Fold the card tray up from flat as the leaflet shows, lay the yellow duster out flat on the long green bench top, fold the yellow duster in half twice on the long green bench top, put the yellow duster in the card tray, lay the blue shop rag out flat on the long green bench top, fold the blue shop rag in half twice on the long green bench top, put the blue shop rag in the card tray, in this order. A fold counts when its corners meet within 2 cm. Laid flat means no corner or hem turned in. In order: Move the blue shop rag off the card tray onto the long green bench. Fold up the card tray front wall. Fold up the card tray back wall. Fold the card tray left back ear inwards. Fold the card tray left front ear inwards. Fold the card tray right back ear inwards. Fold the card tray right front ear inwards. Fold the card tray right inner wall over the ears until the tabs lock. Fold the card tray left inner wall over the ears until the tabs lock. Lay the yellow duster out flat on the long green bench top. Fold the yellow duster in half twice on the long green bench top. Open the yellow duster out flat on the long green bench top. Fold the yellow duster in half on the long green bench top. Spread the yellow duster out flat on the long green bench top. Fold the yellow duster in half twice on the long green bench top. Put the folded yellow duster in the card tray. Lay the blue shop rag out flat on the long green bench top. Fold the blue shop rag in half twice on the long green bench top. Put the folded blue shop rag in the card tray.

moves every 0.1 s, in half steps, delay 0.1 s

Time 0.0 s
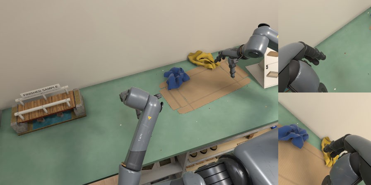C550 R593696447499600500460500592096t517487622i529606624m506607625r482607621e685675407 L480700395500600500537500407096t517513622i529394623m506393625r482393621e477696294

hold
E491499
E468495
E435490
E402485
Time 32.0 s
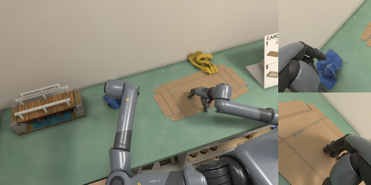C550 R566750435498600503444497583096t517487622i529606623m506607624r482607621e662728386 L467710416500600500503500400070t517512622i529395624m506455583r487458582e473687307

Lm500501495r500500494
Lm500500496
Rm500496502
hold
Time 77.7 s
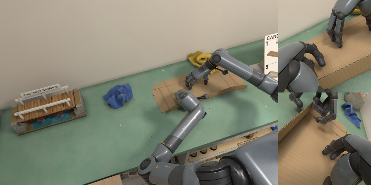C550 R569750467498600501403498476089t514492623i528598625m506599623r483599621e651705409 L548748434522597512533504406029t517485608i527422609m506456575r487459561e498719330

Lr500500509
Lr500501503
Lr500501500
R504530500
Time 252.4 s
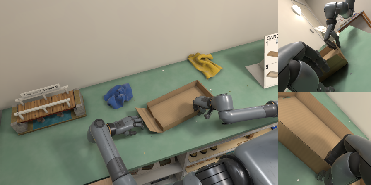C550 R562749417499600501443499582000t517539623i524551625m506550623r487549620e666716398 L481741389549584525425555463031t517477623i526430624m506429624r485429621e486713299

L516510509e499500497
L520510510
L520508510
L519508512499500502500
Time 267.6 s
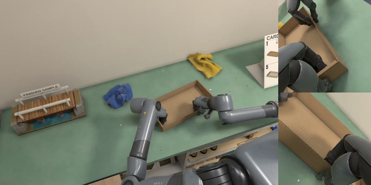C550 R562749417499600501443499582000t517540623i524552625m506551623r487549620e665716398 L508749402492600497410491456000t517462622i524446623m506445622r487446621e482708309

R502510501t500499500i500501500m500501500r500501500 L497504501
Rt500498500i500504501m500502500r500502500
Rt500498500i500503500m500502500r500503500
Rt500495499i501509500m500506500r499508500
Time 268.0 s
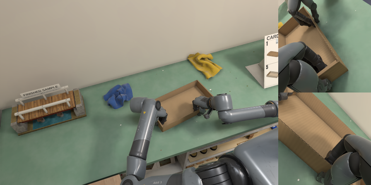C550 R562750417499600500443500582000t517537624i524554626m506553623r487551621e665716398 L508749402492600496410491456000t517462622i524446623m506445623r487446621e482708309

Rt500489500i501514499m500512501r499513500
Rt500485500i502522496m500515501r498517500
Ri503525495m500515501r499512500
Ri502523496m500509501r499510500
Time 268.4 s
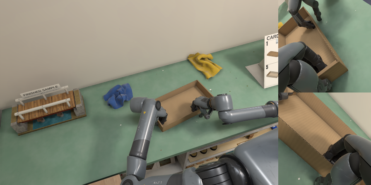C550 R562750417500600500443500582026t517525623i526569623m506566624r486566621e666716398 L508749402492600496410491456000t517462622i524446623m506445623r487446621e482708309

Ri501507500m500506501
R499494502t500496500i500497503m500507501r499506500
R499476502t500491500i500498503m500514501r499509500
R501454503i500499502m500510500
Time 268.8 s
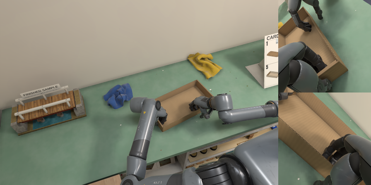C550 R562749417500600500443500582041t517519623i527580623m506575624r485574621e665716398 L508749402492600496410491456000t517462622i524446623m506445623r487446621e482708309

R503434503m500505500
R510426508m500499500
R521430517e509472519
R533440529m500499500
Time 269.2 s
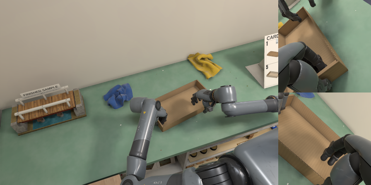C550 R564735419499600500443500582052t517512623i527581624m506582625r484581621e664713401 L507749402492600496410491456000t517462622i524446623m506445623r487446621e482708309

R544450540
R551458545500502500500
R553460546 L500504500499500502500
R551460545500502500500
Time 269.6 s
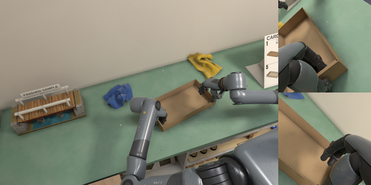C550 R574724427499600500443500582052t517512623i527581624m506581625r484581621e672707402 L507749402492600496411491456000t517462622i524446623m506445623r487446621e482707309

R550462547
R548464546498502499500
R545466543
R537472535500502500500
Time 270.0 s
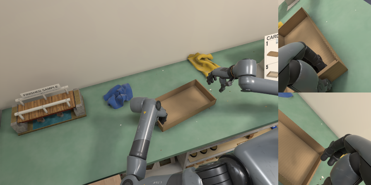C550 R584716437499600499444500583052t517512623i527581624m506581625r484581621e680702401 L507749402492600496411491456000t517462622i524446623m506446622r487446621e482707309

R529478525
R519486517
hold
R501500503
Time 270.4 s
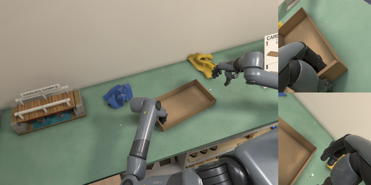C550 R590711441499600499445500583052t517512623i527581624m506581625r484581621e684699400 L507749402492600496411491456000t517462622i524446623m506446622r487446621e482707309

hold
hold
L489502495
L475500487500498500500
L461496479
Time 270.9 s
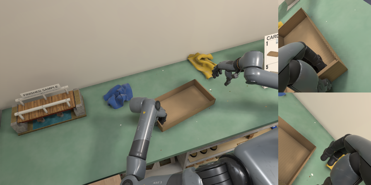C550 R590712442499600499445500583052t517512623i527581624m506581625r484581621e684699400 L506749402492600496411491456000t517462622i524446623m506445623r487447621e482707308

L454494475500496500500
L452496474
L452500474499498502500i499518491
L452500474499498502500
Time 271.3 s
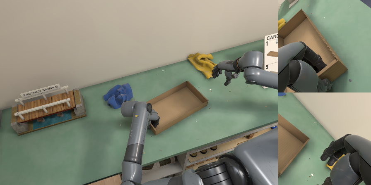C550 R590711442499600499445500583052t517512623i527581624m506581625r484581621e684699400 L496748397492600496411491454000t517462622i524445623m506446622r487447621e480705303

L451500471497496501500
L451500471498496499500
L451500473500496500500
L452500474
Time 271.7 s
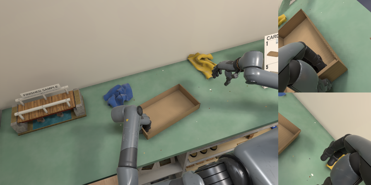C550 R590712442499600499445500583052t517512623i527581624m506581625r484581621e684699400 L486748391492600495413491452000t517462622i524445623m506446622r487447621e479702297

L452500474499498502500
L453502472499498502500
L453500472500496500500
L451500471
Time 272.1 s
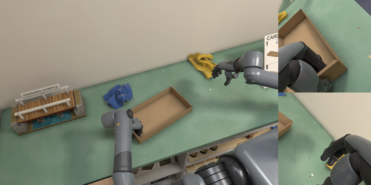C550 R590712442499600499445500583052t517512623i527581624m506581625r484581621e684699400 L476748385492600495414491450000t517462622i524445623m506446622r487447621e478700293

L451500471499498502500
L451500473499496502500
L452498474
L452498474499498502500
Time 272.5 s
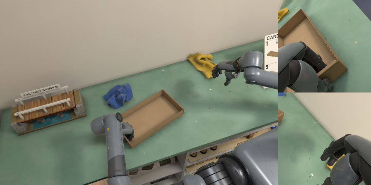C550 R590712442499600499445500583052t517512623i527581624m506581625r484581621e684699400 L465748379492600495415491448000t517462622i524445623m506446622r487447621e478698289

L453500472499496502500
L451500473
L452500474500498500500
L452498474500498500500
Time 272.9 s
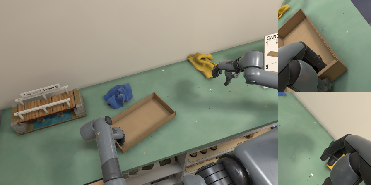C550 R590712442499600499445500583052t517512623i527581624m506581625r484581621e684699400 L454748373492600495416490446000t517462622i524445623m506446622r487447621e478696287

L452500474499496502500
L452500474499496502500
L452500474
L452500474500498500500
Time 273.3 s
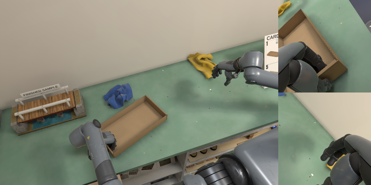C550 R590712442499600499445500583052t517512623i527581624m506581625r484581621e684699400 L444748367492600495417491445000t517462622i524445623m506446622r487447621e477695287

L452500474499496502500
L451500471499496502500
L451498471
L453498472500498500500
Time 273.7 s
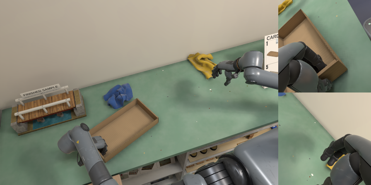C550 R590712442499600499445500583052t517512623i527581624m506581625r484581621e684699400 L434748361492600495419491443000t517462622i524445623m506446622r487447621e476693289

L454500475497496501500
L456500475497496501500
L462500478
L471500481
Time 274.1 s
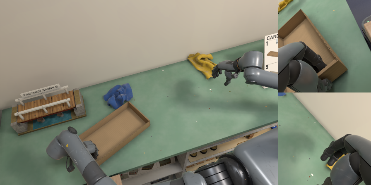C550 R590712442499600499445500583052t517512623i527581624m506581625r484581621e684699400 L424748355493600494420491441000t517462622i524445623m506446622r487447621e475692293

L479500487499498502500
hold
L496500498
hold
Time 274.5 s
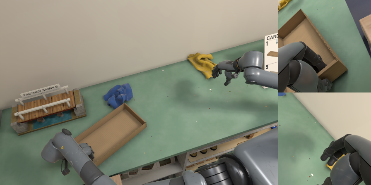C550 R590712442499600499445500583052t517512623i527581624m506581625r484581621e684699400 L420748353493600494420490440000t517462622i524445623m506446622r487447621e475691295

hold
Li498519491r500504498
hold
L501498498
hold
L501498498
hold
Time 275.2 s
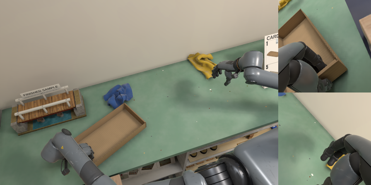C550 R590712442499600499445500583052t517512623i527581624m506581625r484581621e684699400 L420748353492599493420490440000t517462622i524445624m506446622r487447621e475691295

hold
Lt503476490i499515493m500506498r500503499
Lt501491497i500505498m500502499r500501500
Lt500501500i500499500m500499500r500499500
Lr500499500
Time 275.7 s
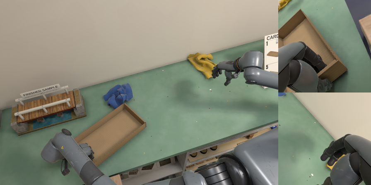C550 R590712442499600499445500583052t517512623i527581624m506581625r484581621e684699400 L420748353492599493420490440001t517463622i524445624m506446623r487447621e475691295

Lt500501500i500498500m500498500r500498500
Lt500501500i500498500m500497500r500497500
L500498500503500499500t500505500i501493500m500494500r499493500
Lt500513500i501486500m500487501r499487500
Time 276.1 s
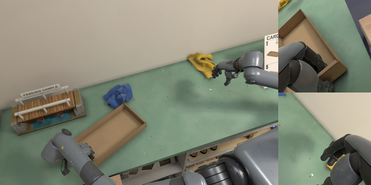C550 R590712442499600499445500583052t517512623i527581624m506581625r484581621e684699400 L420748353492599493420490440006t517465622i524443624m506443623r487445621e475691295

L500500500500500500500t500516501i502483501m500484502r498483500
Lm500487502
Lm500492501r499491500
hold
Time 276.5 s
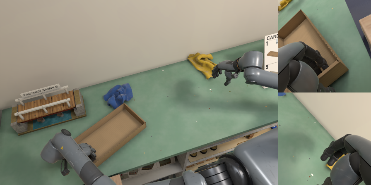C550 R590712442499600499445500583052t517512623i527581624m506581625r484581621e684699400 L420747353493600494420491440037t517480623i526426625m506428625r485428621e475691295

hold
hold
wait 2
L500478500t500505500i500495500m500495500r500495500
L501454498
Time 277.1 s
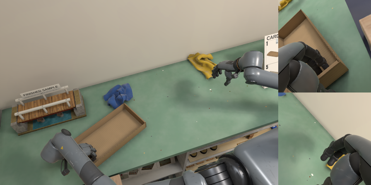C550 R590712442499600499445500583052t517512623i527581624m506581625r484581621e684699400 L420747353493600494420491440042t517482623i526424625m506424625r485424621e475691295

L503432499e493468486
L507420503500498500500r500498500
L522420514501488498500
L541430521503480497500
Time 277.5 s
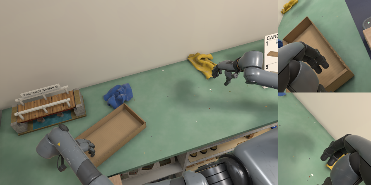C550 R590711442499600499445500583052t517512623i527581624m506581625r484581621e684699400 L421734353492600494421490440051t517487623i527420625m506419625r484419621e474685292

L553446529503472497500
L562458532503468497500
L567466537504466495500e513488449
Re503494503 L567468537506466496500
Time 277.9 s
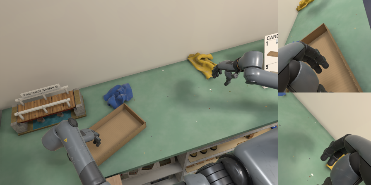C550 R590712442499600499445500583052t517512623i527581624m506581625r484581621e684699400 L431722359495600495434492425051t517487623i527420625m506419625r484419621e475682282

L567468537506466496500
L567466537505466498500
L568468535503466497500
L568468535503466497500
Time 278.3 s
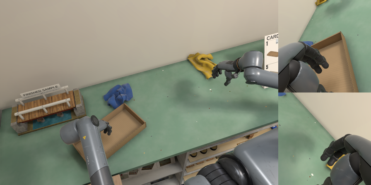C550 R590712442499600499445500583052t517512623i527581624m506581625r484581621e685698400 L446715367497600497455496411051t517487623i527420625m506419625r484419621e478680273

L570470540503468497500
L574474541503472497500
L575482544503478497500
L577488545503482499500e494470508
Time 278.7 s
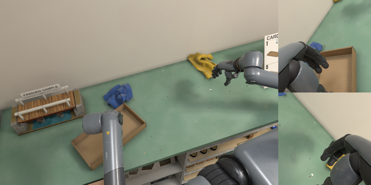C550 R590712442499600499445500583052t517512623i527581624m506581625r484581621e685698400 L462708375499600499477499403051t517487623i527420625m506419625r484419621e479679269

Re498500499 L578490547500484500500
L578490547500484500500e487448527
L577490549503484499500
L573488550503486499500
